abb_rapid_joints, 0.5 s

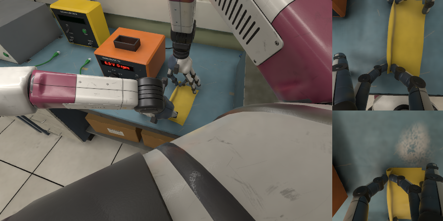R joints 123 -10 -20 96 -137 34 -83, 540 -303 22, 1 0 -100, -73 -69 -1, 0, tips 0 -7 145, 23 88 141, 0 11 146, -23 81 144. L joints 90 -3 71 101 58 60 -21, 423 -177 21, 30 -32 -90, -72 -69 1, 1, tips 0 14 146, 23 -93 137, 0 -4 147, -23 -90 139. Torso joints 234. Camera 124 -33 506, 52 -26 -82, -45 -89 0
T_ROB_R: MoveAbsJ [123.4,-9.7,-20.3,95.7,-137.2,34.0,-83.2], vmax, fine, tool0;
T_ROB_R: g_MoveTo 0.0;
T_ROB_R: Set_thumb [0.0,-7.0,144.6];
T_ROB_R: Set_index [23.0,88.3,140.5];
T_ROB_R: Set_middle [0.0,10.6,146.3];
T_ROB_R: Set_ring [-23.0,80.9,143.7];
T_ROB_L: MoveAbsJ [90.4,-2.9,71.2,101.0,58.5,60.4,-20.6], vmax, fine, tool0;
T_ROB_L: g_MoveTo 0.6;
T_ROB_L: Set_thumb [0.0,14.5,145.7];
T_ROB_L: Set_index [23.0,-93.0,137.2];
T_ROB_L: Set_middle [0.0,-3.9,147.1];
T_ROB_L: Set_ring [-23.0,-89.8,138.8];
Set_torso [234.0];

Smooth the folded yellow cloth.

T_ROB_R: MoveAbsJ [123.5,-9.6,-20.3,95.7,-137.2,34.0,-83.2], vmax, fine, tool0;
T_ROB_R: g_MoveTo 45.2;
T_ROB_R: Set_thumb [0.0,-32.9,144.6];
T_ROB_R: Set_index [23.0,103.6,128.4];
T_ROB_R: Set_middle [0.0,30.6,146.6];
T_ROB_R: Set_ring [-23.0,102.5,129.5];
T_ROB_L: g_MoveTo 45.2;
T_ROB_L: Set_thumb [0.0,32.2,145.2];
T_ROB_L: Set_index [23.0,-102.2,129.8];
T_ROB_L: Set_middle [0.0,-31.4,146.8];
T_ROB_L: Set_ring [-23.0,-103.3,128.3];
